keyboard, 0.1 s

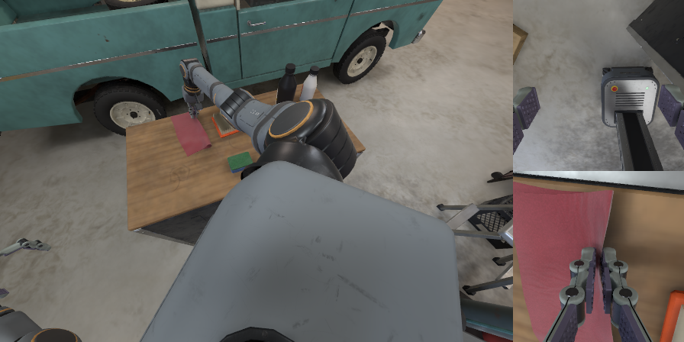R -299 604 627, -27 96 0, 88 24 41, 5. L -622 539 -19, 0 100 0, 42 0 91, 106. Camera 636, 0 88 47, 100 0 0

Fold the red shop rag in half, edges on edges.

R> a2 r1 s1 z18
